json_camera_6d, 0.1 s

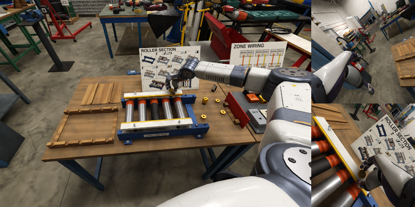R 94 -81 793, 1 69 72, -50 -62 61, 39, tips 15 20 124, 24 74 126, 6 74 126, -10 41 66, -21 39 60. L -530 52 183, -19 35 92, 41 88 -25, 96, tips 15 12 123, 21 -106 124, 4 -106 125, -13 -107 122, -28 -104 102. Base. Camera 653, 0 -69 -72
{"right": {"position": [0.094, -0.081, 0.793], "rotation": [-0.868, 0.364, -0.337, -0.496, -0.622, 0.606], "gripper": 0.039, "thumb": [0.015, 0.020, 0.124], "index": [0.024, 0.074, 0.126], "middle": [0.006, 0.074, 0.126], "ring": [-0.010, 0.041, 0.066], "little": [-0.021, 0.039, 0.060]}, "left": {"position": [-0.530, 0.052, 0.183], "rotation": [0.892, -0.328, 0.311, 0.410, 0.877, -0.251], "gripper": 0.096, "thumb": [0.015, 0.012, 0.123], "index": [0.021, -0.106, 0.124], "middle": [0.004, -0.106, 0.125], "ring": [-0.013, -0.107, 0.122], "little": [-0.028, -0.104, 0.102]}, "base": [0.000, 0.000, 0.000]}

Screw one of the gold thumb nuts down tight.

{"right": {"position": [0.094, -0.083, 0.794], "rotation": [-0.664, 0.542, -0.516, -0.748, -0.478, 0.461], "gripper": 0.039, "thumb": [0.015, 0.020, 0.124], "index": [0.024, 0.074, 0.126], "middle": [0.005, 0.075, 0.126], "ring": [-0.010, 0.040, 0.066], "little": [-0.021, 0.039, 0.059]}, "left": {"position": [-0.530, 0.053, 0.184], "rotation": [0.892, -0.328, 0.312, 0.411, 0.877, -0.251], "gripper": 0.096, "thumb": [0.015, 0.012, 0.123], "index": [0.021, -0.106, 0.124], "middle": [0.004, -0.106, 0.125], "ring": [-0.013, -0.107, 0.122], "little": [-0.028, -0.104, 0.102]}, "base": [0.000, 0.000, 0.000]}
